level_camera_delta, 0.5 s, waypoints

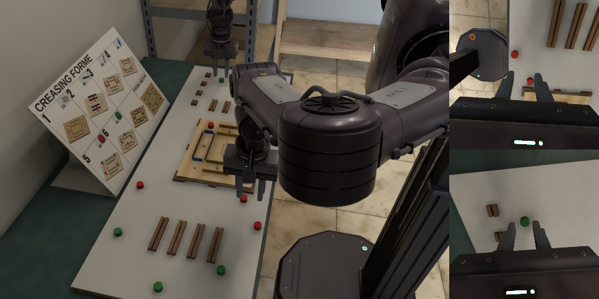R -15 682 1140, 0 100 0, 97 0 -22, 30. L 54 621 530, 0 100 0, -98 0 22, 35. Base. Camera 733, 0 68 73, 100 0 0

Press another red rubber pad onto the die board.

R500500500 L493560559500500501495 B500500500
